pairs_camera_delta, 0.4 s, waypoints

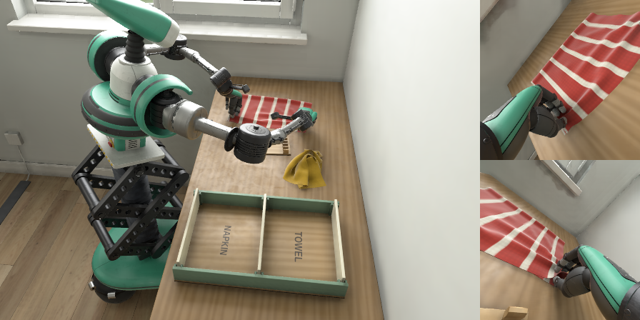R 249 -135 1612, 9 49 87, 27 -85 45, 6, tips 15 39 123, 21 60 125, 4 60 125, -12 60 122, -27 60 109. L -26 -192 1670, -7 83 56, -46 47 -75, 8, tips 14 -37 123, 22 -60 125, 4 -61 125, -12 -59 121, -28 -62 109. Base. Camera 975, 0 -75 -66

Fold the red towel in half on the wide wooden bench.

R: position x=-1 y=+0 z=-5 rotation rx=-0.1 ry=+0.0 rz=+0.0 grip=+29 thumb thumb_x=+0 thumb_y=-21 thumb_z=+2 index index_x=+0 index_y=+6 index_z=+0 middle middle_x=+0 middle_y=+7 middle_z=+1 ring ring_x=+0 ring_y=+7 ring_z=+0 little little_x=+0 little_y=+8 little_z=+0 | L: position x=-1 y=+0 z=-7 rotation rx=-0.1 ry=+0.1 rz=+0.0 grip=+18 thumb thumb_x=+1 thumb_y=+12 thumb_z=+1 index index_x=-1 index_y=-8 index_z=+0 middle middle_x=+1 middle_y=-6 middle_z=+0 ring ring_x=+0 ring_y=-9 ring_z=+0 little little_x=+0 little_y=-8 little_z=+0 | base forward=+0 left=+0 turn_left=+0.0
